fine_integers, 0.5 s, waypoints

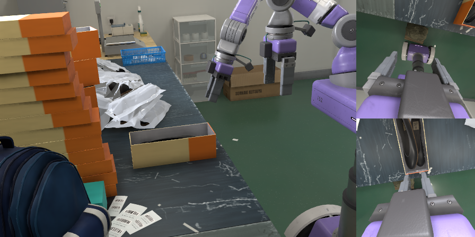R 526 -159 207, 34 -1 -94, 0 -100 1, 31. L 416 107 316, 0 0 -100, 0 -100 0, 94. Camera 817 971 613, -14 -91 -38, -98 17 -6
52561,-15901,20690,30869,61,5452,3077,41591,10735,31551,31415,-6,3,9400

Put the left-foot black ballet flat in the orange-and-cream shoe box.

done
